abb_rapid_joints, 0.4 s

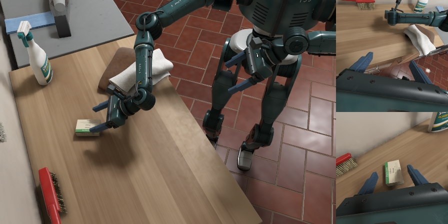R joints 62 47 -75 69 14 -84 -79, 596 -521 68, 31 -80 -51, -93 -36 -1, 82. L joints 111 23 -100 109 -84 39 -163, 423 -100 266, 21 -67 -71, -95 -30 0, 101. Torso joints 450. Camera 1099 -91 940, -57 -18 -80, -32 95 2
T_ROB_R: MoveAbsJ [61.9,46.7,-74.9,68.6,14.4,-83.7,-78.8], vmax, fine, tool0;
T_ROB_R: g_MoveTo 81.7;
T_ROB_L: MoveAbsJ [111.1,23.2,-100.2,109.3,-84.3,38.6,-162.6], vmax, fine, tool0;
T_ROB_L: g_MoveTo 100.9;
Set_torso [449.9];

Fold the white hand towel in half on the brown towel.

T_ROB_R: MoveAbsJ [62.6,47.2,-74.5,70.1,14.7,-85.1,-79.6], vmax, fine, tool0;
